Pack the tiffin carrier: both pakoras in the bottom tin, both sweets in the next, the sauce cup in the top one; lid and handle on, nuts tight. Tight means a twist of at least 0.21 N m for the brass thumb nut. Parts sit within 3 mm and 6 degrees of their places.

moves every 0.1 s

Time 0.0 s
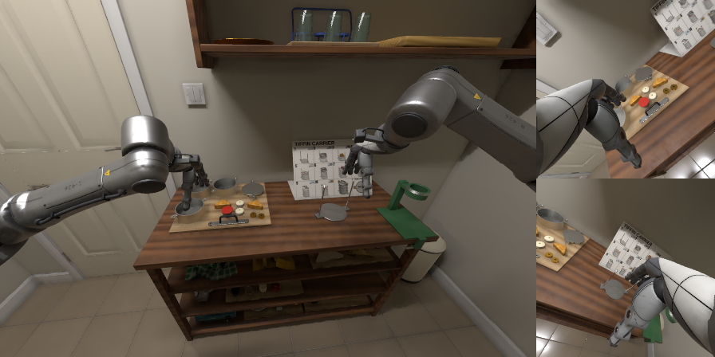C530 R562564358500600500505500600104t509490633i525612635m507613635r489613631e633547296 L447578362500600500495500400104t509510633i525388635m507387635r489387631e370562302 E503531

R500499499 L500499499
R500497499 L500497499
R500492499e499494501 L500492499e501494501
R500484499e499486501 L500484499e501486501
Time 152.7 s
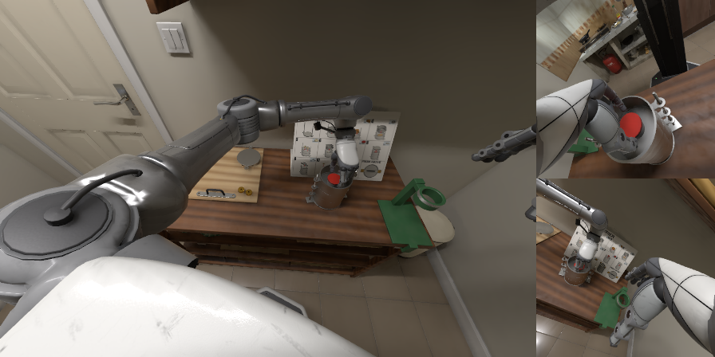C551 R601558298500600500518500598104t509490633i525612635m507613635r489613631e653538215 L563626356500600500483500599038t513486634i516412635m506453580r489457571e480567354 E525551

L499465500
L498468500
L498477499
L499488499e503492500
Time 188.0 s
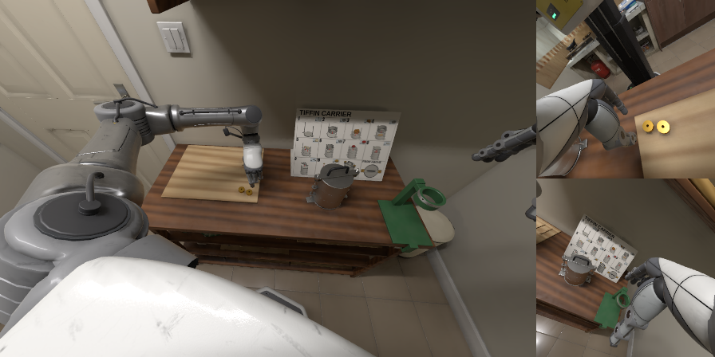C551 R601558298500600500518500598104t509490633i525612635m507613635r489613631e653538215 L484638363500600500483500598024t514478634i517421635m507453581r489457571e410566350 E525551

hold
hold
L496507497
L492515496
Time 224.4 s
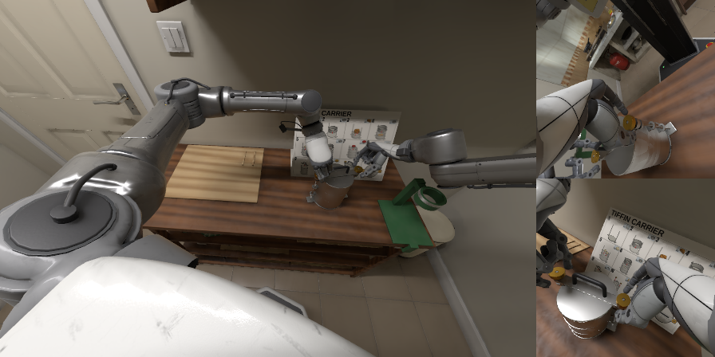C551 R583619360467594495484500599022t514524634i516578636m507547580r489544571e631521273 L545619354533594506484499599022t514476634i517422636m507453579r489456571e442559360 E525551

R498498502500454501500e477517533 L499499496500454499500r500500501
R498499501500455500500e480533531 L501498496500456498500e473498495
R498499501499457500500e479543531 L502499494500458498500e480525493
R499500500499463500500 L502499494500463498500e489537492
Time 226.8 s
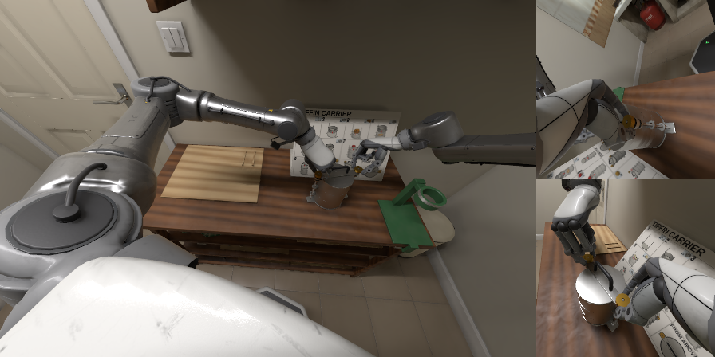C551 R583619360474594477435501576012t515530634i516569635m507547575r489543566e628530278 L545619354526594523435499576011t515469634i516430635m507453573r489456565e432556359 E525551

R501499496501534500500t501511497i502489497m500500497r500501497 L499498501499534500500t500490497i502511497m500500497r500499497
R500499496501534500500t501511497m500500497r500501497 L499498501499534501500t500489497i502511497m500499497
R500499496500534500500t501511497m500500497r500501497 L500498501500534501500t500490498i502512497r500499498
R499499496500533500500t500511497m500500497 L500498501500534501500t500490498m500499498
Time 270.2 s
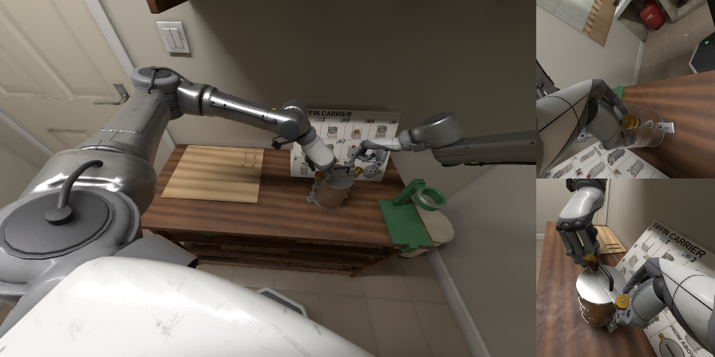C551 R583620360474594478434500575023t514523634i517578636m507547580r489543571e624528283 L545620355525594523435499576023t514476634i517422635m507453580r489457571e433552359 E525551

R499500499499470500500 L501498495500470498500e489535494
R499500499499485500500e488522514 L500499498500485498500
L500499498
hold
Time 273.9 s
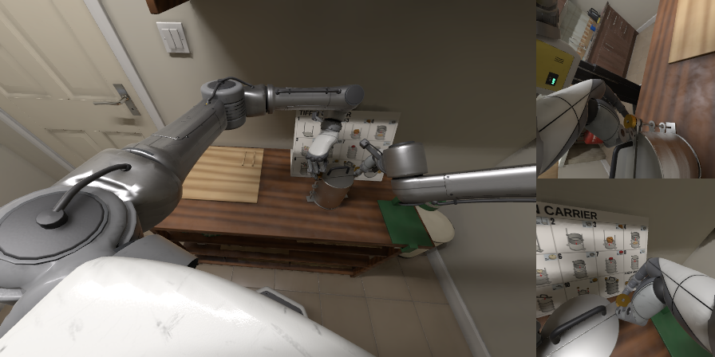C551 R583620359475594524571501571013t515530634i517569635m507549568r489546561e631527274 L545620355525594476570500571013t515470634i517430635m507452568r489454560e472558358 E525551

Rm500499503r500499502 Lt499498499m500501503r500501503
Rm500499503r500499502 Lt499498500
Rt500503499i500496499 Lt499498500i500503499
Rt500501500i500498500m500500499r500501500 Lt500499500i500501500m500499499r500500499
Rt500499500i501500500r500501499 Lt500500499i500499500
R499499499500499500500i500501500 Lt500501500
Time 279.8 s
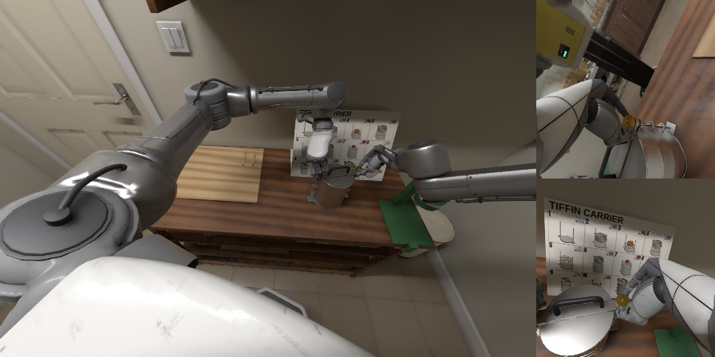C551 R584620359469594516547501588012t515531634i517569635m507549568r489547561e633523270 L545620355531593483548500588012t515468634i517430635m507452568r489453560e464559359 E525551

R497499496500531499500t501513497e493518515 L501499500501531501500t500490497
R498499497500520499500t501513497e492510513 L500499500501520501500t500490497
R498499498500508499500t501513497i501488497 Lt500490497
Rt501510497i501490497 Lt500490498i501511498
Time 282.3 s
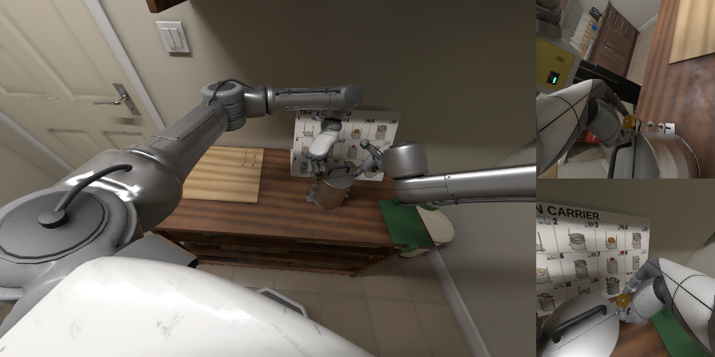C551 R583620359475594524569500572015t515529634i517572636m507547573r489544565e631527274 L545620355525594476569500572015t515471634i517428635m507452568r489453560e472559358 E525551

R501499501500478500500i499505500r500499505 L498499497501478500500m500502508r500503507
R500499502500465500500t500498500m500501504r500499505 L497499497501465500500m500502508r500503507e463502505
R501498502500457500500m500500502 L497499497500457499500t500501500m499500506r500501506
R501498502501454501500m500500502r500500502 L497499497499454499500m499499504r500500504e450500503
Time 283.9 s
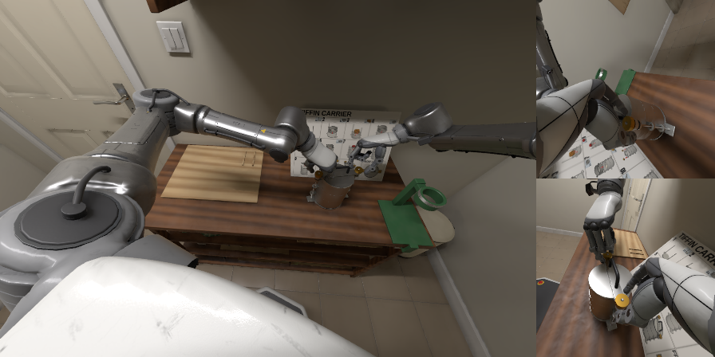C551 R583620360484594470412500548023t514523634i516578635m507547580r489543571e620537288 L545620354517594530413500549023t514476634i517422635m507453580r489456571e429563357 E525551

hold
R499500498t501503500i500498500 Lt500498500i499502500
Rt501506500i500495500 L500499499t501495500i500506500
R499499497500501500500t501506500i500492500 L500499499i500506500
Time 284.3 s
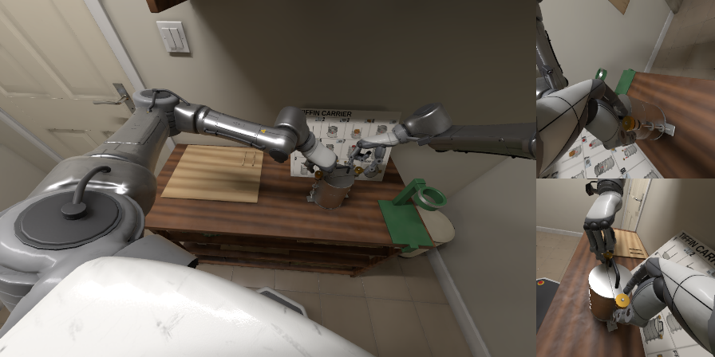C551 R583620360483594470413500548019t514526634i516576635m507547580r489543571e620537288 L546620354517594530413500549020t514474634i516423636m507453580r489456571e429563357 E525551

Rt501505500i500496500 Lt501496500i500505500
R500499498500501500500t501505500i500496500 Lt501496500i500505500
Rt500503499 L500499499500501500500t500499500i500502500
R499499499500501500500t501507498i501494498m500500498r500500498 Lt500495499i500505499m500500499r500500498
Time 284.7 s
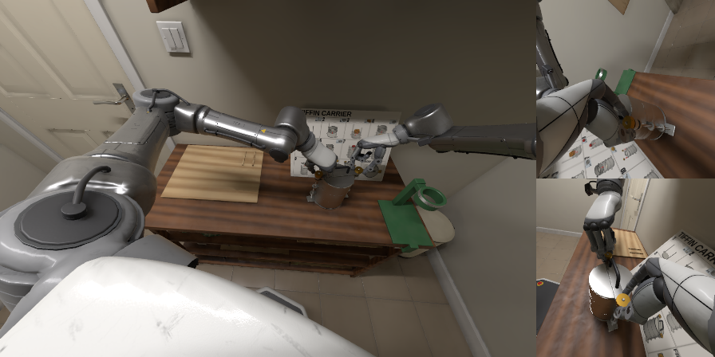C551 R583620360483594470413500550013t515530635i516572635m507547580r489543571e620537287 L546620354517594530413500549014t515471634i517429636m507453580r489456571e429563357 E525551

R499499499500503500500t500507498i501493498m500500496r500500497 L500500499500503500500t501493498i501506498m500500496r500500497
R500499499500508500500t501509498i501492498r500500497 L500499499500507500500t500496499i500503499r500500497
R500499498500513500500t501510498m500500497r500500497 L499499499500513500500t500494499i500505499m500500497r500500497
R501499497500521500500t501510498m500500497r500500497 L499500500500522501500t500494499m500500497r500500497
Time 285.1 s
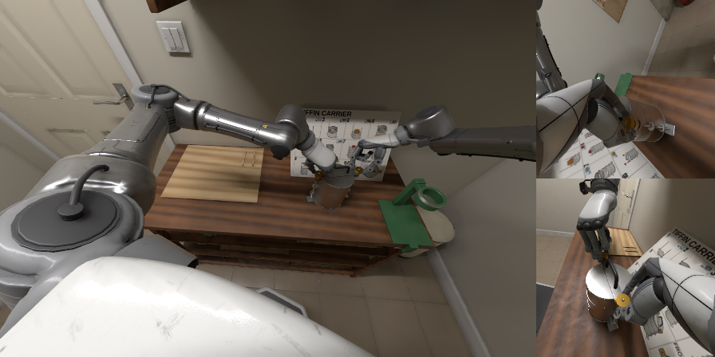C551 R583620360480594472419500559012t515530634i517569635m507547576r489543568e623535285 L546620354520594528419500558013t515471634i517431635m507453576r489456568e430559357 E525551

R501499497500529500500t501510498m500500497r500500497 L498499501500529501500t501493499i501506499m500500497r500500497
R502499497500533500500t501512497i501492498m500500497r500501497 L499499501500532500500t500492498i501507498m500500497r500500497
R501499496501534500500t501513497i501491498m500500497r500501497 L499499501500533500500t500492498i501509497m500500497r500499497
R500499496501534500500t501512497m500500497r500501497 L499498501499534501500t500491498i501510497m500500497r500499497
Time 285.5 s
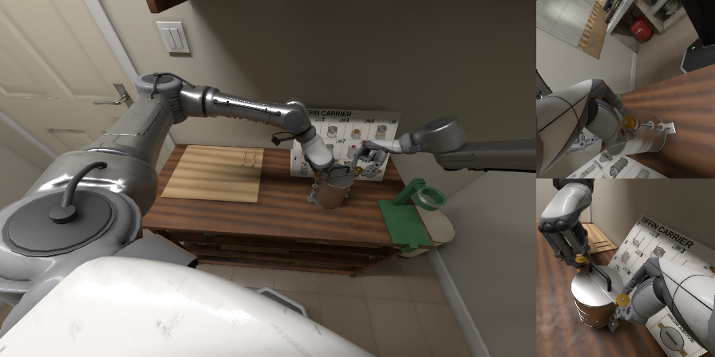C551 R583620360471594481447501585012t515531634i517570635m507547572r489544564e630528275 L545620354529594519447500584012t515469634i516431635m507453573r489456565e435555359 E525551

R500499496500533500500t501512497i501490497m500500497r500501497 L499498501499534501500t501490497i502511497m500500497
R500499497500534500500t501512497m500501497 L500499501500534500500t500490497m500499497r500499498
R499499497500534499500 L500499501500534500500t500490497
R499499496500534499500t501512497r500502499 L500498501500534501500t500490498m500499498r500499498
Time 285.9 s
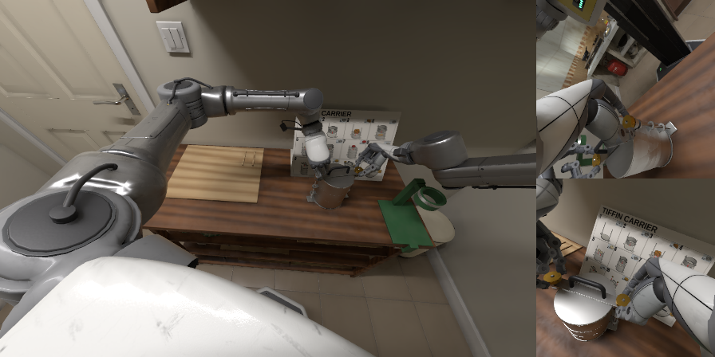C551 R583620360465594499500501600012t515531634i516569635m507548568r489545561e633522270 L545620355535594500499500600012t515469634i517431635m507452569r489455561e447559360 E525551

R499499497501534499500e495494504 L500499501500534501500t500490498r500499499e544500499
R498499497501534499500e498505505 L501499501501534501500t500489498
R498499496500533499500e500515506 L501499501501534501500t500489497
R498500496499533499500e499521509 L501499501501534501500t500490497
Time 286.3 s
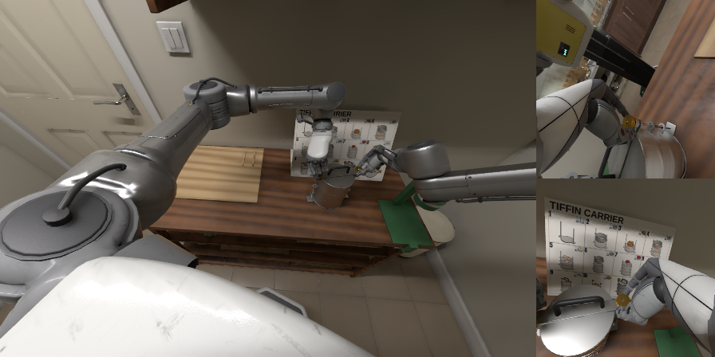C551 R583620359469594516547500588012t515531634i516570635m507548568r489547560e632523271 L545620355531594483546500589012t515469634i517431635m507452568r489454560e463559359 E525551

R497500497499531499500e493518515 L502499501501532501500t500490497
R498499497500520499500 L501499500501520501500t500490497
R498499498500508499500t501511497 L500498499t500491498
Rt500509498i501491498 Lt500491498
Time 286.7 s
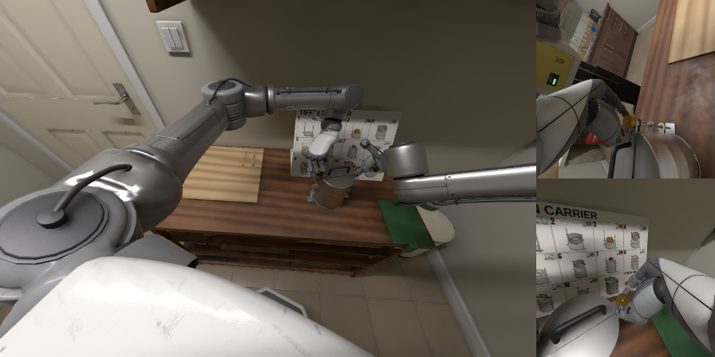C551 R583620359475594524571500571012t515531634i516570635m507548568r489547560e631527274 L545620355525594475570500571012t515469633i517430635m507452568r489454560e473558358 E525551

Rt500505499i501494499 Lt500491498
Rt500504499i501495499m500500502r500499502 Lt500490498
Rt500504499m500499503 Lt500490498
Rt500504499r500498503 Lt500490498
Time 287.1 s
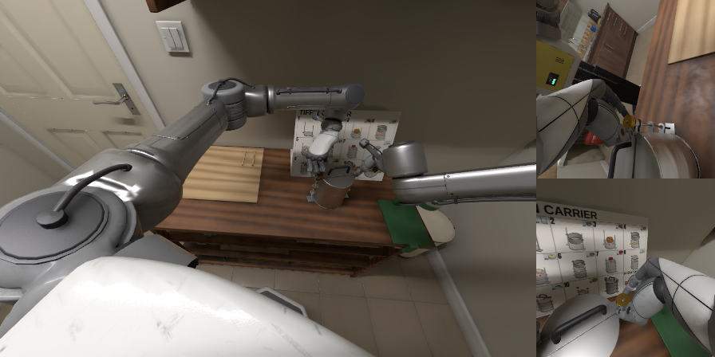C551 R583620359476594524571500571012t515531634i516571635m507548570r489546562e631526274 L545620355524594476571500571012t515469634i517430635m507452568r489454560e473558358 E525551

Rt500504499m500500502 Lt500491498
Rt500503499i500496499 Lt500493498i501509498
Rt500501500i500499500m500500499r500501499 Lt500498499i500503499
Rt500499500i500501500m500500499 Lt500501500i500499500
hold
R499500499500499500500t500499500i500501500 Lt500501500i500499500
R500500500500498500500t500499500i500501500 L499500499500499500500t500501500i500499500
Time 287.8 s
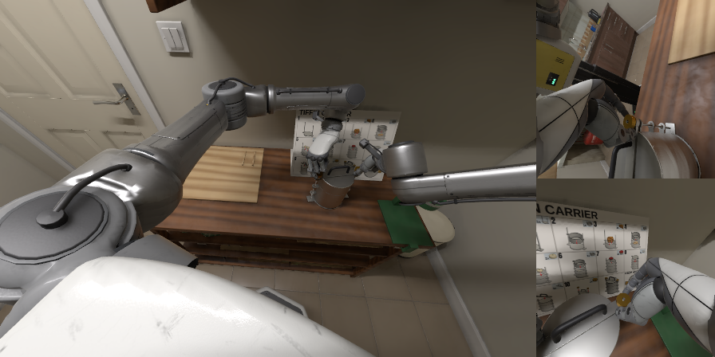C551 R583620359476594524570500571014t515530634i516573635m507548570r489546562e631527274 L545620355524594476570500571015t515471634i517428635m507452568r489454560e473558358 E525551

R501499500500497500500t499497500i500503500 L499500499500497500500t499503500i500497500
R501499500500492500500t499494500i500505500m500500502r500499502 L499499499500491500500t499505500i500495500m500501504r500501503
R500499500500485500500i500504500m500499506r500498505 L498499498500484500500m500501506r500502506
R500499501500472500500m499500507r500499506e510500487 L497499498500472500500i500497500m500500506r500503507
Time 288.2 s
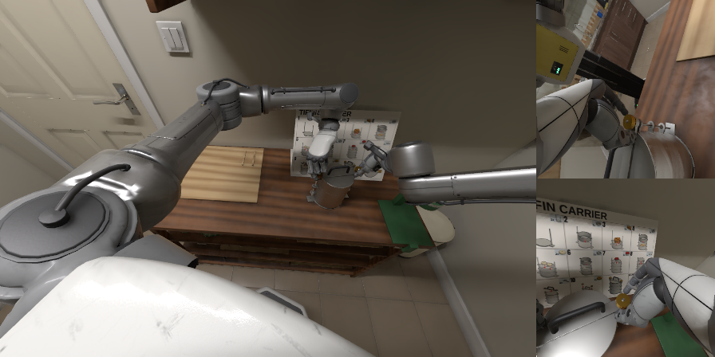C551 R583620359472594519557501582022t514524634i516577635m507547574r489544566e632527272 L545620355528594481557500582021t514475634i517424635m507453572r489455565e469559358 E525551

R501499502501460501500m499500506r500499506e509496486 L497499497500461500500m500500507r500502507
R501498502501454501500m500500504 L497499496500455500500t500501500m500500506e451501504
R500498501500453501500r500499503 L498499496500453499500m500501505r500500503e450499502
R500497502500453501500m500500502 L498498497500453499500m500500502e452495500
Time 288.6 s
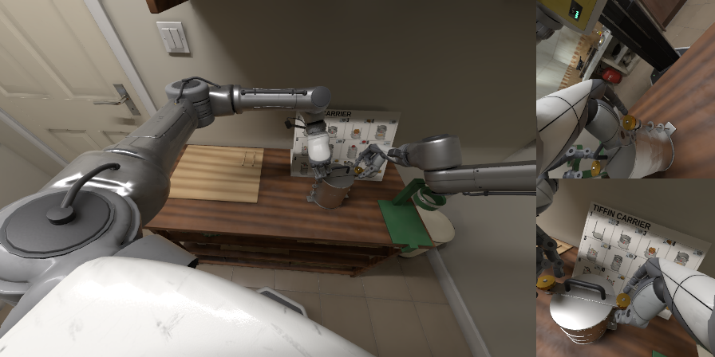C551 R583620360466594498496501600023t514524634i516578636m507547579r489543571e634523269 L546620355533594503495499600022t514476634i517423635m507453579r489457570e450559360 E525551

R499498503500453501500 L498499497500453499500m500500502
R499497503501454501500 L499499496500454498500
R498497502500455501500e479522531 L500499497500455498500
R498498501500456501500e481536530 L501498496500457498500e478496497
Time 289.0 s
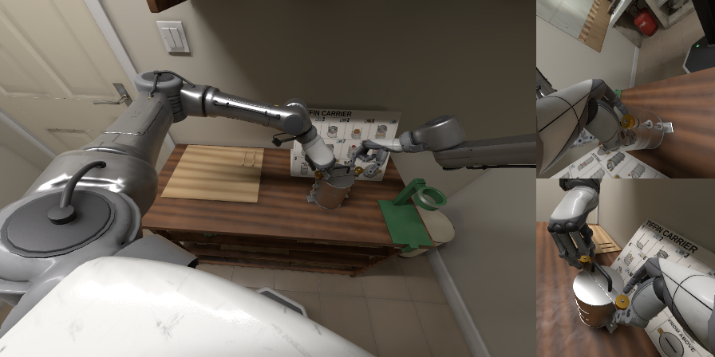C551 R583620360474594478435500576023t514524634i516578636m507547580r489543571e626525280 L545620355524594523434498575022t514476634i517423635m507453580r489457571e435554359 E525551

R498500500499458500500e479545530 L502498494500459498500e483524494
R498500500499470500500 L502499494500470498500e489533494
R499500499499486500500e489522513 Le495522496
L500499498501497498500
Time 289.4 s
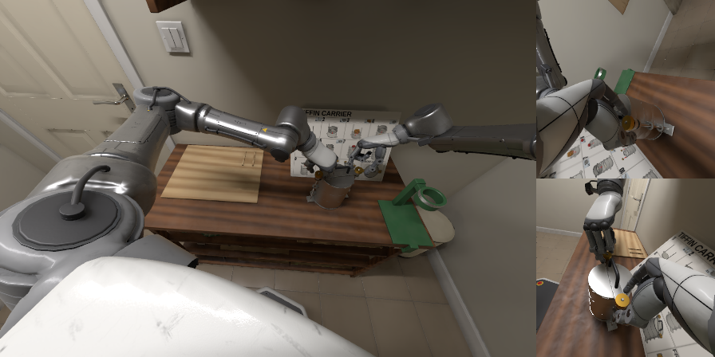C551 R583620360483594470413500549023t514524634i516578636m507547580r489543571e620537287 L546620354516594529413499549023t514476634i517423635m507453580r489457571e430562357 E525551

hold
hold
hold
hold
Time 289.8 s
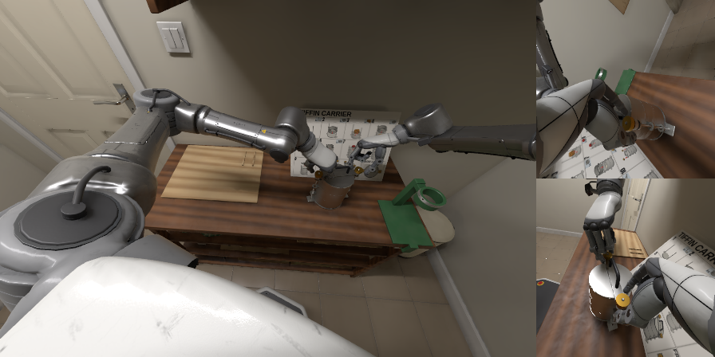C551 R583620360483594470413500549023t514524634i516578636m507547580r489543571e620538288 L546620354517594530413500549023t514476634i517423635m507453580r489457571e429563357 E525551

hold
Rt501502500i500498500 L500499499t500498500i499502500
Rt501505500i500495500 Lt501496500i500505500
L500498500t501496500
Rt501504500i500495500 Lt501496500i500505500
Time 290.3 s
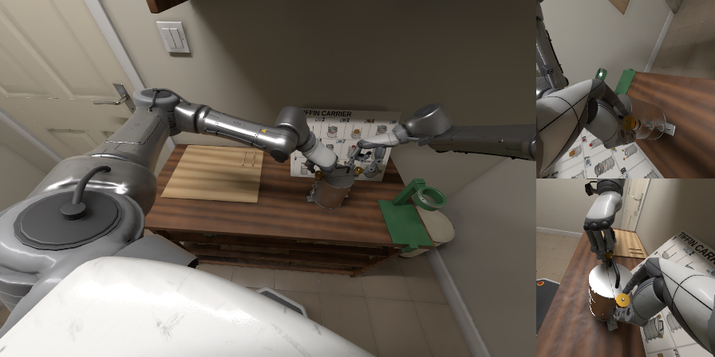C551 R583620360483594470413500549017t515527634i517574636m507547580r489543571e620538288 L546620354517594530413500549017t515473634i517426635m507453580r489457571e429563357 E525551

R499499499500501500500t501504500i500495500 L499499499500501501500t501497500i500505500
Ri500495500 Lt501497500
R499499498500502500500t500501500i500498500 L500499499500501500500t501497500i500501500
R500499498500503500500t500505499i500495499m500500499r500500499 L500499499500503500500i500504499m500500499
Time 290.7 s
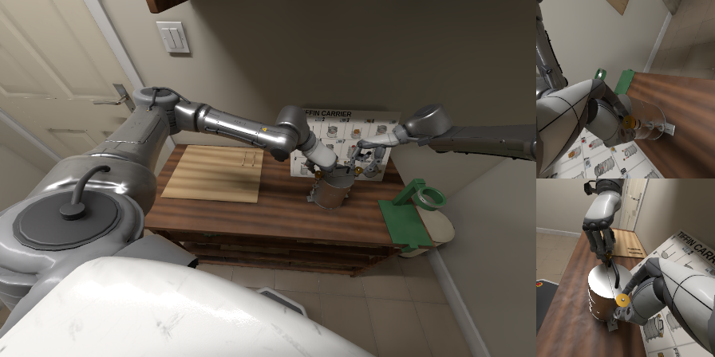C551 R583620360482594470414500551014t515529634i517571636m507547580r489543571e620537287 L546620354517594529414500550014t515471634i516429636m507453580r489457571e430562357 E525551

R500499498500507500500t501509497i501491497m500500496r500500497 L499499499500507500500t500494499i501508498m500500497r500499498
R500499498500513500500t501511497i501490497 L499499499500513500500t501490497i502512496m500500496r500500497
R501499498501522499500t500511497m500500497r500500497 L499500500500522500500t501490497r500500497
R501498497501529499500t501512497i501490497m500500497r500500497 L498500501500529500500t501489497i502512497m500500497r500500497
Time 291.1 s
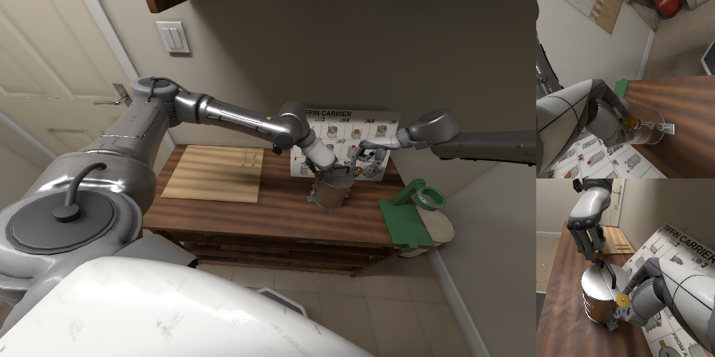C551 R583620360478594474425501566012t515530634i517569635m507547576r489543568e625534282 L546620354522594526425500566012t515469634i517431635m507453577r489457568e431557358 E525551

R502498496500533500500t501512497m500500497r500500497 L498499501500532500500t500490498m500500497r500500497
R501499497500534501500t501512497m500500497r500500497 L498499501500533501500t500490498m500500497r500500497
R501499497501534500500t501511497m500500497r500501497 L499499501499534501500t500491498m500500497r500499497
R500498497501533499500t501511497m500500497r500501497 L499499501499534501500t500490498m500500497r500499497
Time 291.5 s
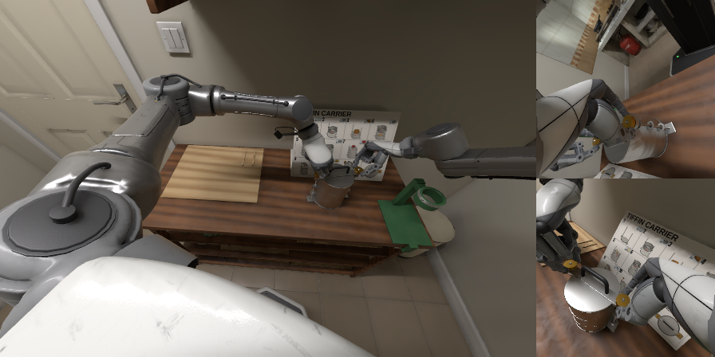C551 R583620360468594487464500593011t515530634i516569635m507547573r489544564e632527273 L545620355532594513463500593011t515469634i517430635m507453573r489456564e438556360 E525551

R500498497500533500500t501511497m500500497r500501497 L499499501499534500500t500490498m500500497r500499497
R500499497500534500500t501512498m500500497 L499499501500534501500t500490498m500500497e537506501
R499499497501534499500t501512498m500501497r500501498 L500499501500534501500t500490498m500500497r500499498
R498498497501534499500t501512497e494493505 L500499502501534501500t500490497m500499498
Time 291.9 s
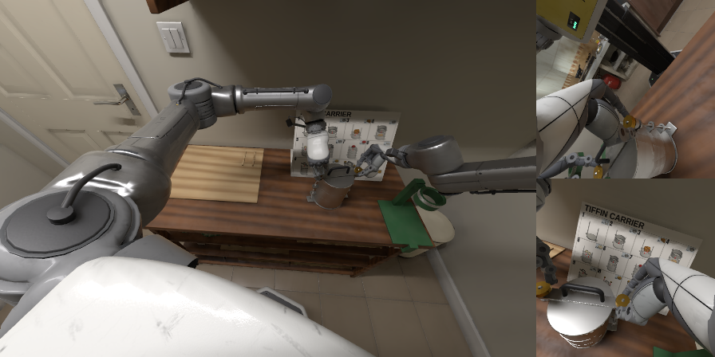C551 R584620360466594507519500598012t515530634i516568635m507548568r489545561e632521270 L545620355534594493518500598012t515469634i517431635m507453569r489455561e452559360 E525551

R498499497500533499500t501512497m500501499r500502499e497503505 L500499502501534501500t500490497m500499498r500498499
R498499497500533499500t501512497e500514506 L501499501501534501500t501490497
R497499497500534499500t501512497e500522509 L501499501501533501500t500490498
R497499497500532499500t501512497 L501499501501531501500t500490498
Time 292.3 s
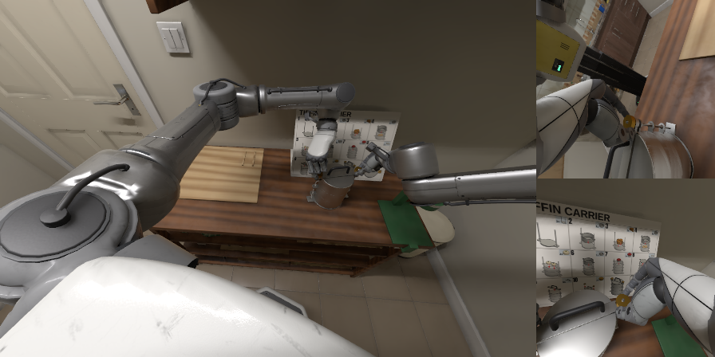C551 R584620359472594520558500582012t515530634i516569635m507548568r489547560e632525272 L545620355529594480557500582012t515469634i517430636m507452568r489453560e467559359 E525551

R497499498500520499500t500512497 L501499500501520502500t500490498
Rt500512497 Lt500490498
R498499499t500511497i502489497 Lt500491497
R499499499t500511497 L499499499501500500500t500491497
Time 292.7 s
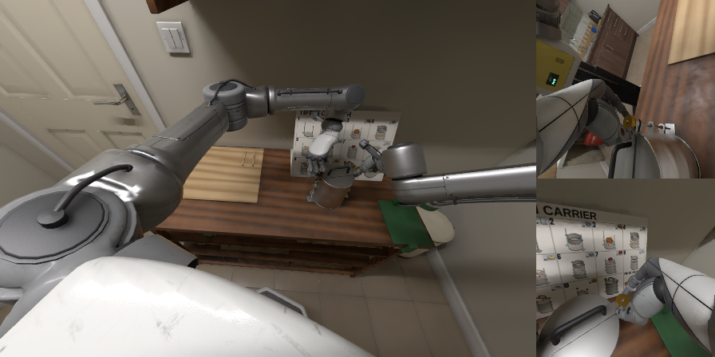C551 R583620359476594525571500570012t515531634i516569635m507548568r489547560e631527274 L545620355524594475571501571012t515469634i517430636m507452567r489453560e473559357 E525551

Rt500511497 Lt500491497
Rt500511497 Lt500491498
Rt500511497 Lt500490498
Rt500511497
Rt500508498i501492498 Lt501493498i501509497
Rt500503499i500497499 Lt500498499i500503499
Rt500499500i500501500 Lt500501500i500499500
hold
R499499500500499500500t500499500i500501500 L499499499500499500500t500501500
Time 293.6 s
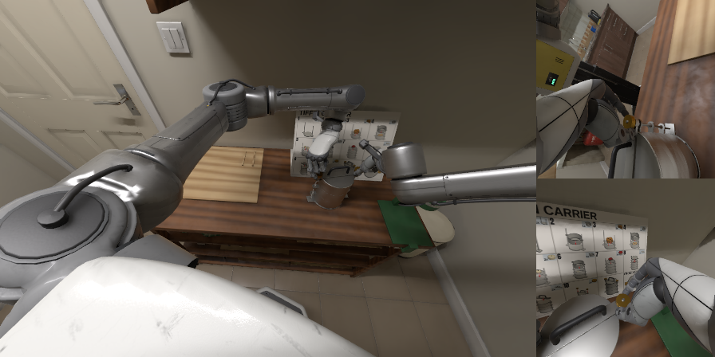C551 R583620359476594525571500570014t515529634i517571635m507548568r489547560e630527275 L545620355524594476571500571014t515470634i517428636m507452567r489453560e473559358 E525551

R499499500500498500500t500499500 L499499499500498500500t500501500i500499500
R500499499500497500500t499497500i500503500 L499500499500497500500t499503500i500497500
R501499499500492500500t499495500i500505500m500499504r500499503 L499500498500492500500t499506500i500493500m500501504r500501503e495499501
R501500500500484500500i500505500m500499506r500499506 L499499497500485500500t499505500m500501506r500503506
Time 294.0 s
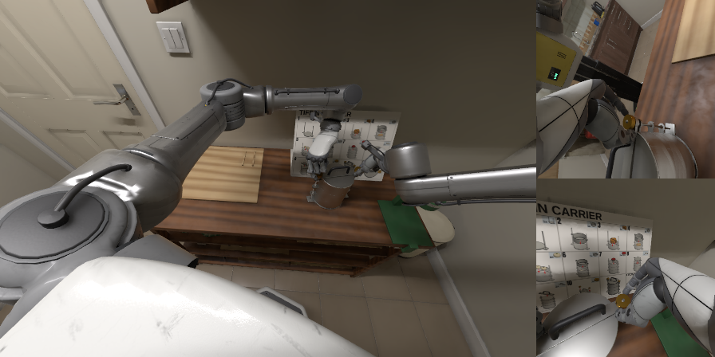C551 R584620359474594522564500577019t514526634i516575635m507548570r489546562e631527273 L546620355526594478564501577020t514474634i517424636m507452570r489454562e471558358 E525551

R501499501500472500500m500500506r500499506 L498498497501472500500i500497500m500500506r500503507
R501499501500460501500i500502500m500500507r500499506e509496486 L497499497500460500500m499500507r500502507e458502506
R500498502500455501500m500500506r500498505 L496499497500454499500m499500506
R500498502500453501500m500499505r500498504 L497499497500453499500m500501505r500500503
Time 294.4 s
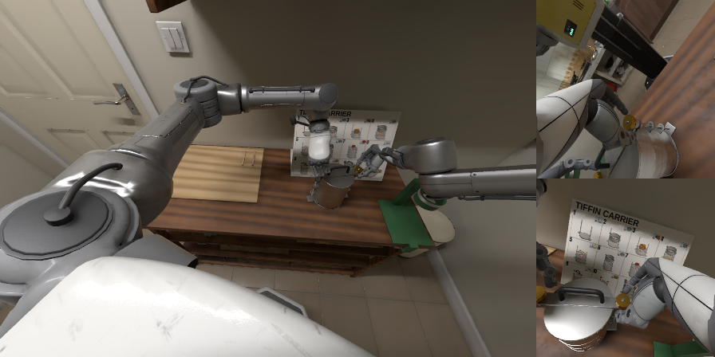C551 R583620360467594507521500598022t514524634i517578635m507547577r489544569e634524268 L545620355532595494520499598023t514476634i517422636m507453577r489457570e455558360 E525551

R500498502500453501500m500500502 L498499496500453499500m500500502e453496500
R500497503500453501500m500500501 L499499497500453498500m500500502r500500501e456491498
R499497503500454501500e475506533 L499499497500454498500
R497497502500455501500e480525531 L500499497500456498500m500500501
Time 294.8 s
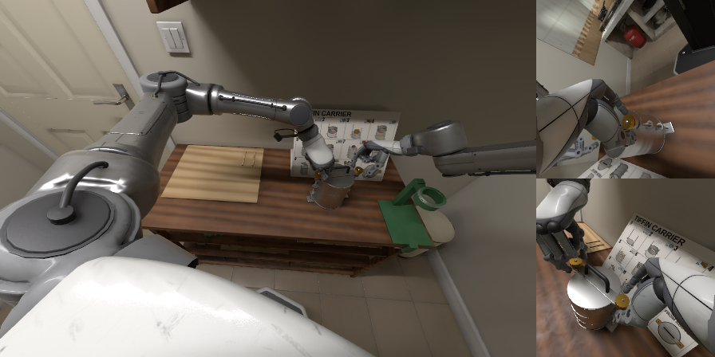C551 R584620360470594485455500589022t514524634i517578635m507547580r489543571e627523277 L545620355528594516454498589023t514476634i517422636m507453580r489457571e438554360 E525551

R497499501500456500500e482539529 L501499495500457498500e476506495
R498500500500458500500e479546530 L502498494500458498500e481530493
R499500500499470500500 L502498495500470498500
R499499499499487500500e489521513 L501498498501487498500
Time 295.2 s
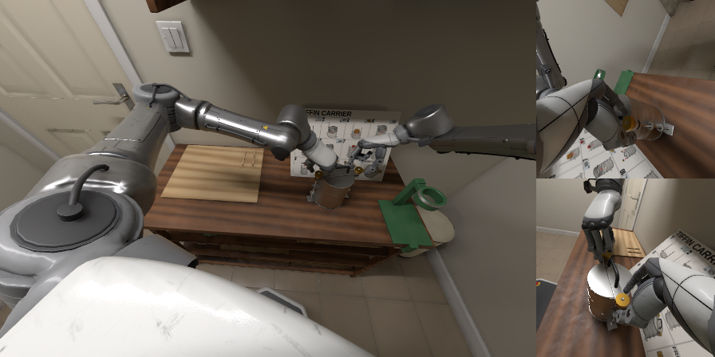C551 R584620360483594471413500550022t514524634i517578635m507547580r489543571e621536287 L546620354516594529413499549023t514476634i517422636m507453580r489457571e430560357 E525551

L500499498
hold
hold
hold
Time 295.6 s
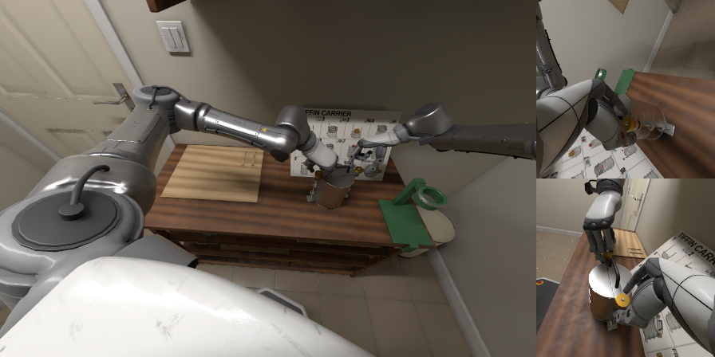C551 R583619360483594471413500549022t514524634i517578635m507547580r489543571e620537287 L546619354516594530413499549023t514476634i517422636m507453580r489457571e430561357 E525551

R499500499 L500500500500500499500i499502500
R499500499499500500500t501504500i500497500 Lt500497501i499505500
Ri500493500 L500499499500500499500t501493501i499506500
R499500498t501504500i500491500 L500499499t501496500i500507499
